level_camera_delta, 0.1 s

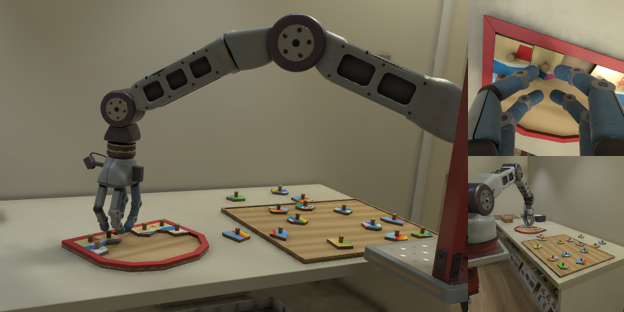R -210 431 1271, 0 100 0, 40 0 92, 18, tips 19 -16 146, 18 18 146, -18 12 146, -18 -11 146. Camera 478, 2 20 98, 100 -9 0

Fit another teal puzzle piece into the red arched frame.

R527482519500507500513t500494500i500506500m500509501r500490501
